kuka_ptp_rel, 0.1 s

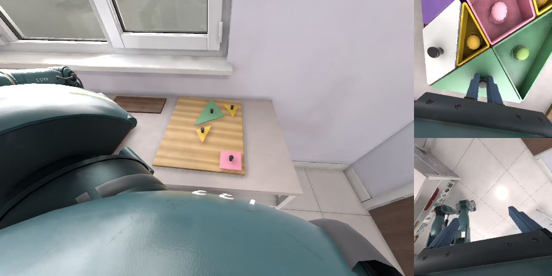R joints 50 91 -20 125 -71 114 -142, 287 -389 308, 0 1 -100, 0 -100 -1, 110. L joints 84 108 -111 63 -76 67 -20, 147 747 61, 0 1 -100, -46 89 1, 17. Torso joints 342. Base. Head 40 50. Camera 87 45 526, 49 42 -76, 64 -77 0

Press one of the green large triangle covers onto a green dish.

R: PTP_REL {A1 0.02, A2 0.10, A3 -0.05, A4 -0.03, A5 0.04, A6 -0.07, A7 -0.09}
L: PTP_REL {A1 -0.09, A2 0.15, A3 0.41, A4 0.18, A5 -0.26, A6 0.22, A7 0.13}
L: GRIP(0.4)
